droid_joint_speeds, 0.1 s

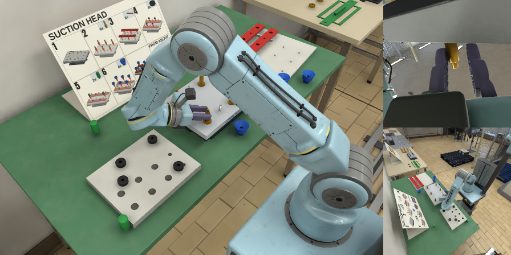R joints -21 47 -5 107 -73 109 -56, 445 -4 108, -48 -82 -32, 86 -50 -1, 23. Torso joints 530. Base. Camera 23 507 769, 47 -50 -73, -73 -68 0

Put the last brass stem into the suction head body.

[-0.04, 0.02, -0.01, -0.06, -0.01, 0.08, -0.06, 0.67, 0.001, 0.000, 0.000, 0.00]
